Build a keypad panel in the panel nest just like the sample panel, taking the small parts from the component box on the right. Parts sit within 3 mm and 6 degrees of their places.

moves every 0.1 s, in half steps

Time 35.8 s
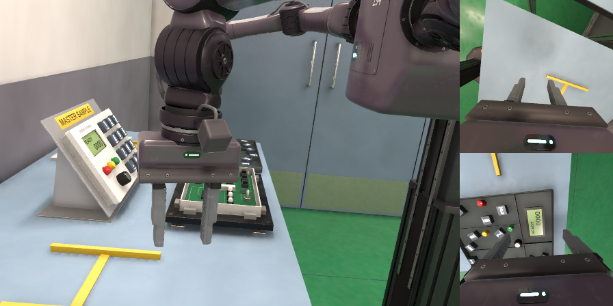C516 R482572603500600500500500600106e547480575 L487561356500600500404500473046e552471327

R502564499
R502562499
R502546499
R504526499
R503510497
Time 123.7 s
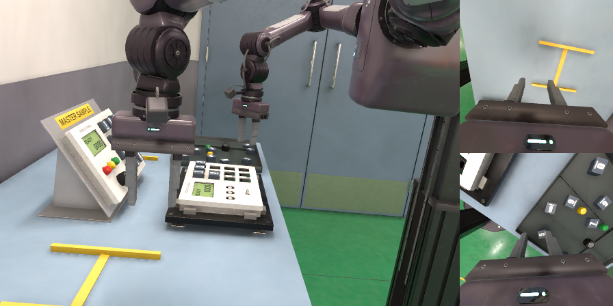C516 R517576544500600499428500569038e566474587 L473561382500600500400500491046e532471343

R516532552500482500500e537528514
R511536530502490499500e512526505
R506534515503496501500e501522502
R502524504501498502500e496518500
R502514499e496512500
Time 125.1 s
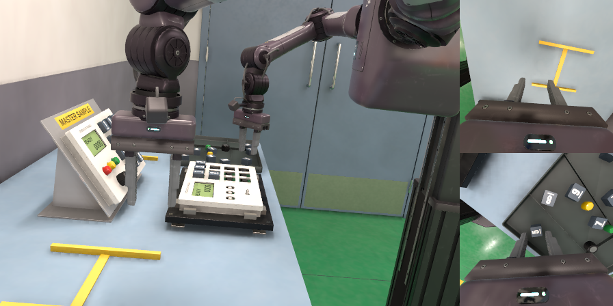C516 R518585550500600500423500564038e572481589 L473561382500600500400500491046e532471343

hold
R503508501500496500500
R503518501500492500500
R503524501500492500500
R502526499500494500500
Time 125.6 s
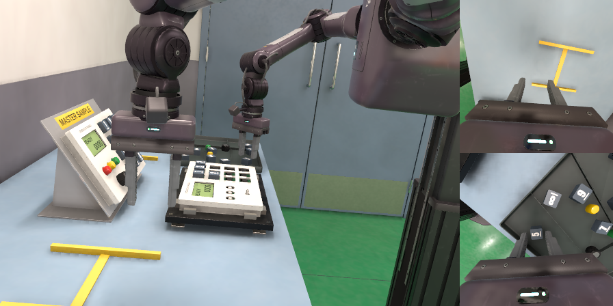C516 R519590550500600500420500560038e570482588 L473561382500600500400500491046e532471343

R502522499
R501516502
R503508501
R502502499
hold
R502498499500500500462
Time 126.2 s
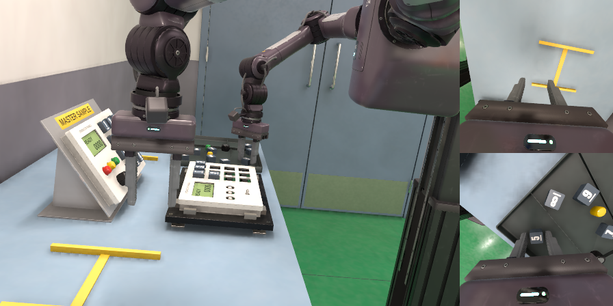C516 R518593550500600500420500560038e569483588 L473561382500600500400500491046e532471343

R503498501
hold
hold
hold
hold
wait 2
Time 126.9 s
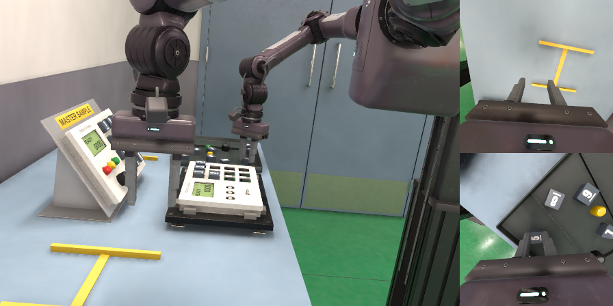C516 R518593550500600500420500560025e569483588 L473561382500600500400500491046e532471343

R502490499
R502478499
R502460499
R502442499500502500500
R498432492500510500500
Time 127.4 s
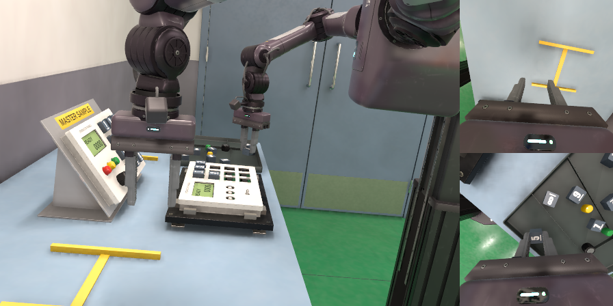C516 R518583550500600500421500561025e572481589 L473561382500600500400500491046e532471343

R495432482500520500500
R490446467502536499500
R484462452499552498500e453482484
R478480437499566498500
R477492426500578500500
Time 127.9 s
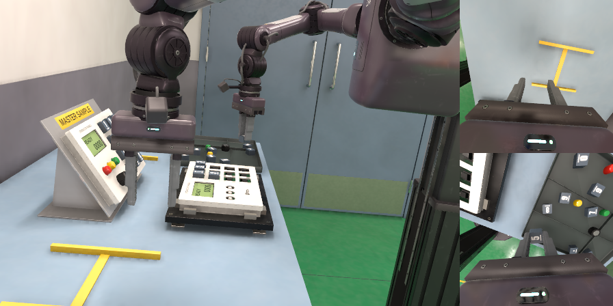C516 R513572537500600500457500590025e565477586 L473561382500600500400500491046e532471343

R475498423500584500500
R475498423500584500500
R475498423500584500500e427492455
R476498424499584503500e429482447
R476498424501584502500e433486445
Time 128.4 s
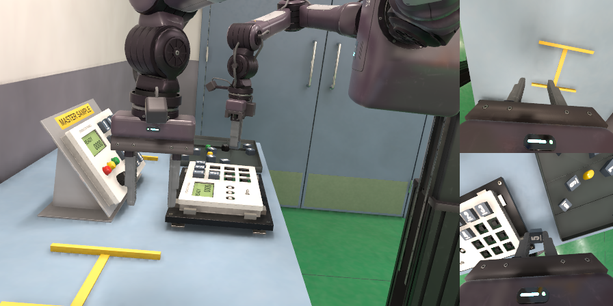C516 R506571516500600500534500594025e545476575 L473561382500600500400500491046e532471343

R476498424500584500500e436490439
R476498424498584501500e443500439
R474496425498584501500e447496433
R474498425500584500500e449490432
R476502429500582500500e454494429
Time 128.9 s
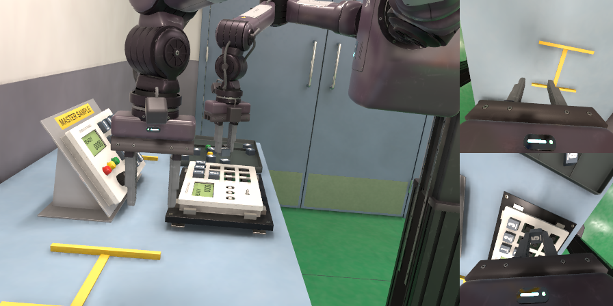C516 R498571495500600500591500541025e529474558 L473561382500600500400500491046e532471342

R480506436498572501500e464504435
R485514449498558501500
R490520467498540501500
R494522480500524500500
R498518492500512500500
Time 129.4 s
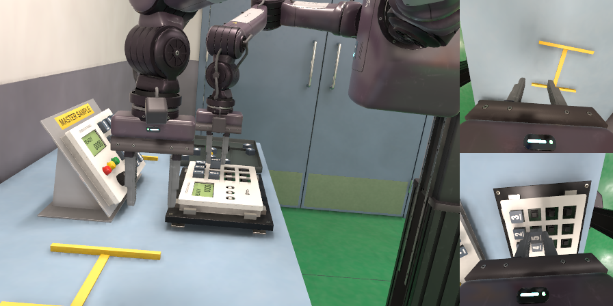C516 R494576484501600500600499501025e522478546 L473562382500600500400500491046e532471342

R502512499
hold
hold
R501500502
hold
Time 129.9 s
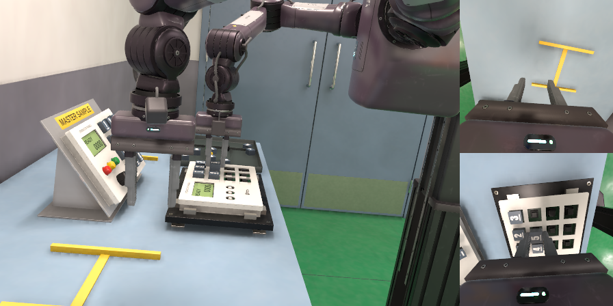C516 R494578484500600500600500501025e522479546 L473562382500600500400500491046e532471342

hold
R503500501501500502500
R502502504
R502506504
R504508503
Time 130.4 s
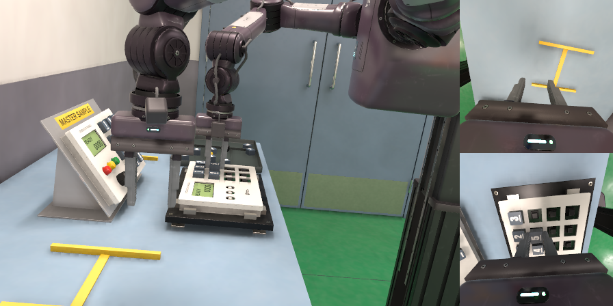C516 R494579484500600500600500501025e522480545 L473562382500600500400500491046e532471342

R503508501
R503508501
R503508501
R503510501
R503514501
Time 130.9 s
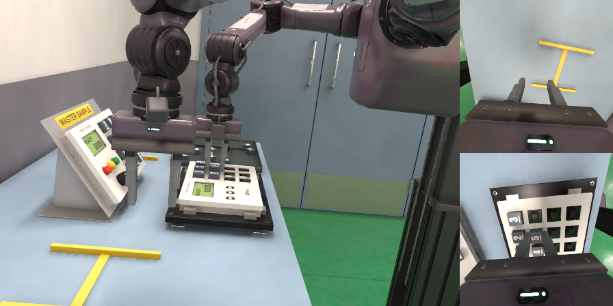C516 R494580484500600501600500501025e522480545 L473561382500600500400500491046e532471343

R503518501
R503522501
R503516501
R503520501
R503524501
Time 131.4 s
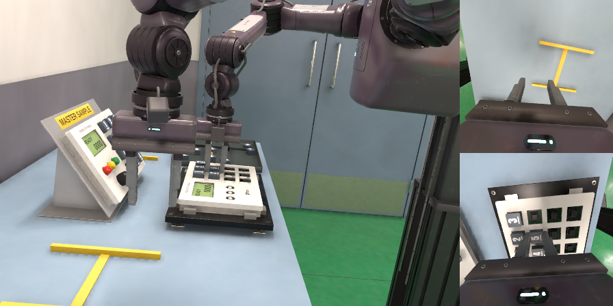C516 R494581484500600500600500501025e522481545 L474561382500600500400500491046e531471343

R501500502
hold
hold
hold
hold
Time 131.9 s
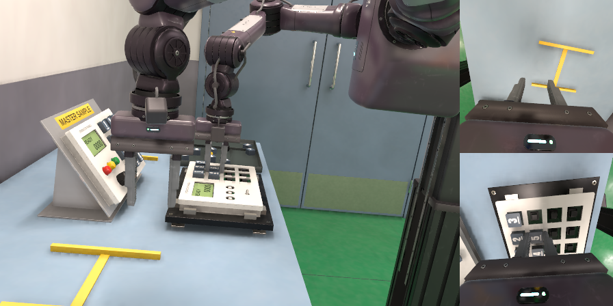C516 R494581484500600500600500501025e522481545 L473562382500600500400500491046e532471343

hold
R503500501500500500510
R503500501500500500504
hold
hold
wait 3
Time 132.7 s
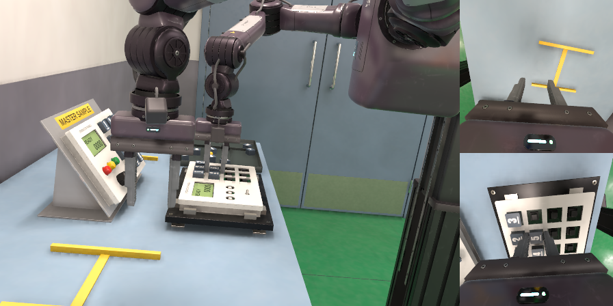C516 R494582484500600500600500501029e522482545 L473562382500600500400500491046e532471342

hold
hold
R504498503
R505498504
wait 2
R501498502
R503492501
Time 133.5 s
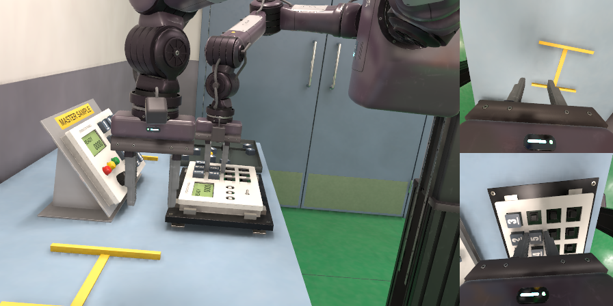C516 R494581484500600500600500501029e522481546 L473562382500600500400500491046e532471342

R503482501
R502470504
R500460509
R497456524e508456511
R494460544500498500509e515452524
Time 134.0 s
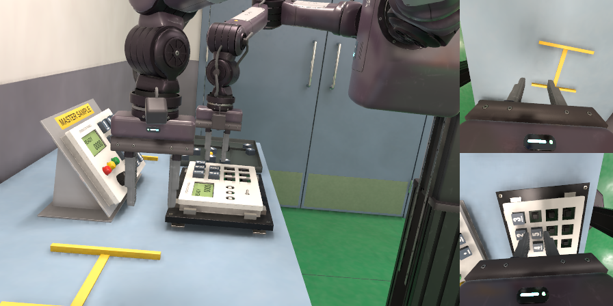C516 R494573487500600500600500501029e523475548 L473562382500600500400500491046e532471342

R488476567e523472540
R484492585500498500500e529484546
R480502601500498500500
R479506606500496500500
R480510608
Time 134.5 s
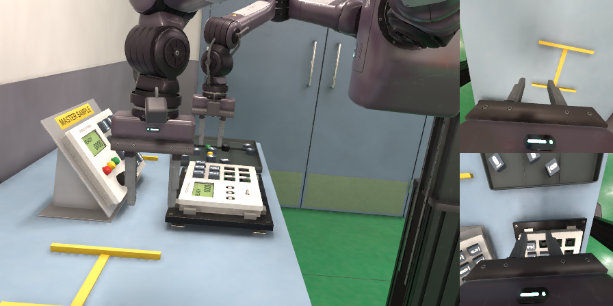C516 R489571510500600500600500503038e533471562 L473561382500600500400500491046e532471342

R478510609500496500500
R479510610
R478508609500496500500e525498525
R478508609e518498518
R477510607501498502500e514502513
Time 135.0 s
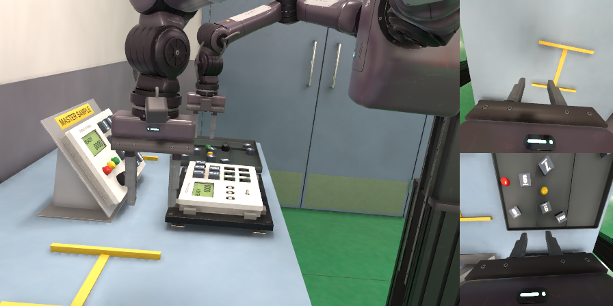C516 R482574540500600500600500507038e541471571 L473561382500600500400500491046e532471342

R480514603501498502500e510508511
R480514596501496502500e508526511
R485522580
R492532558
R494536532
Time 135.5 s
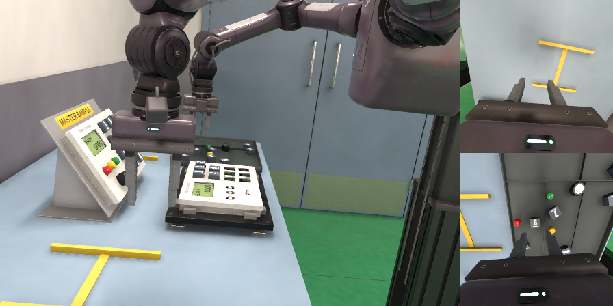C516 R477580563500600500600500509038e544476574 L473561382500600500400500491046e532471342

R498534514
R500524504
R503514501500498500500
R504506498
R502502499500500500500
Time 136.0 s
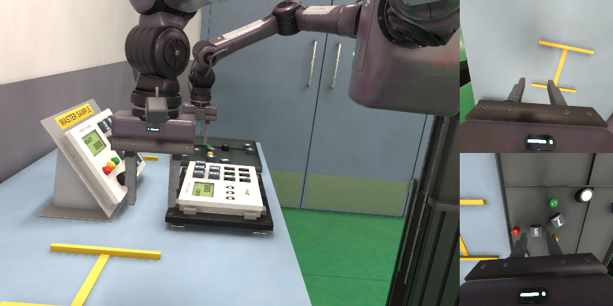C516 R477586565500600500600500510038e542479573 L473562382500600500400500491046e532471342

hold
R503498501
R503500501
R503512501500504500500
R502524499500508500500
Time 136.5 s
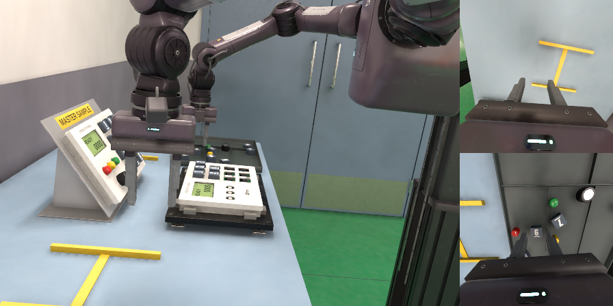C516 R477588565500600500600500507038e542480573 L473561382500600500400500491046e532471342

R503530501500508500500
R503526501
R502514499
hold
hold
R504498500500500500462
